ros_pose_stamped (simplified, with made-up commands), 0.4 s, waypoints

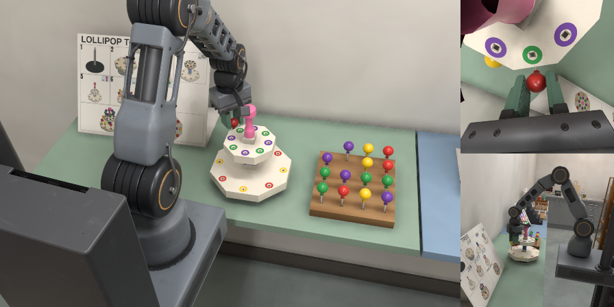R 470 -14 142, -1 0 -100, -77 63 1, 26. Base. Camera -426 -391 894, 68 30 -67, 35 -94 -6
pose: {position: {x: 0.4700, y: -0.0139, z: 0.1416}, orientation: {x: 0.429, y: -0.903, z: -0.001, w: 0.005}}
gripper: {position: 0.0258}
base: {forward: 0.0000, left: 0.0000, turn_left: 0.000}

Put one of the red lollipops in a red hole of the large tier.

pose: {position: {x: 0.4696, y: -0.0134, z: 0.1367}, orientation: {x: 0.430, y: -0.903, z: -0.001, w: 0.005}}
gripper: {position: 0.0198}
